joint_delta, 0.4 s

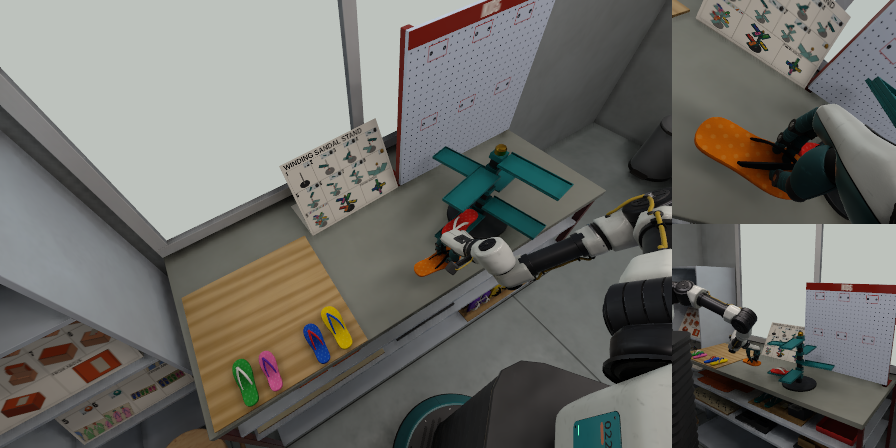R joints -51 64 116 -13 -54 109, 282 -478 129, 13 -7 -99, 71 -69 14, 12, tips 15 32 124, 23 61 125, 6 57 124, -10 43 56, -22 42 50. Torso joints 460. Base. Camera 287 99 1025, 33 -52 -79, -91 -39 -12

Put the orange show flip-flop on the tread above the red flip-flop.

R506495500504499490488t502511497i498490497m500497499r500500500l500500500 B461493409
